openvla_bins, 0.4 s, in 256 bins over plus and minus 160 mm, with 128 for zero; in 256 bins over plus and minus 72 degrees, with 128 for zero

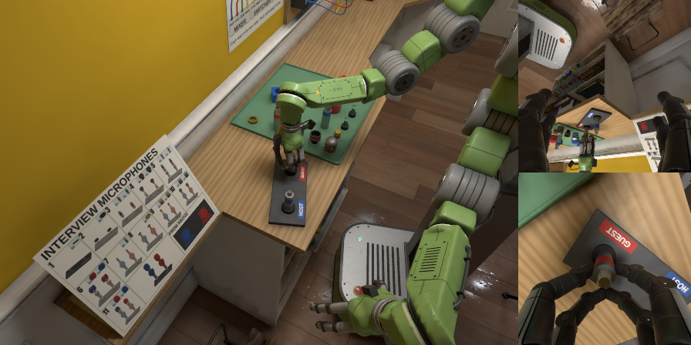R 89 -34 1178, 0 65 76, 53 64 -55, 19, tips 18 -17 146, 18 18 146, -18 6 146, -18 -4 146. L 190 275 773, -18 21 96, -94 26 -23, 126, tips 18 74 147, 18 -74 147, -18 -74 147, -18 74 147. Base. Camera 946, 0 -65 -76

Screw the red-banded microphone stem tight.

126 125 131 128 147 150 8 128 128 128 128 128 128 128 128 128 128 128 128 128 128 128 128 128 128 255 128 128 128 128 128 128 128 128 128 128 128 128 128 128 128
